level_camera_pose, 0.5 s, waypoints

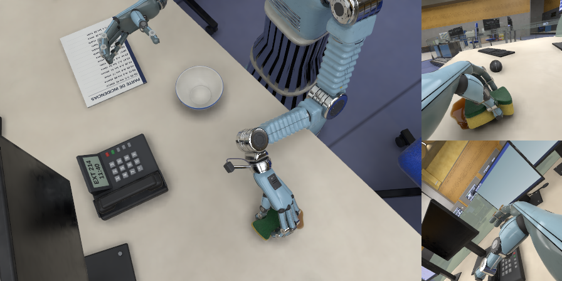R -246 890 592, 34 1 -94, -94 1 -34, 108, tips 16 23 126, 25 155 127, 7 155 127, -11 156 122, -28 156 103. L 117 1140 167, -29 85 -44, -69 14 71, 49, tips 17 -56 128, 25 -121 128, 6 -121 127, -11 -118 122, -27 -120 106. Camera 1168, -4 94 34, 100 4 0
R438722398534501406406501466108t500500500i500500500m500500500r500500500l500500500 L529785292471585456431514571049t500500500i500500500m500500500r500500500l500500500

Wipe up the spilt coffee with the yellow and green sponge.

R439722398 L544786292471585456431514571034t499497500i500501500r500502500l499500500
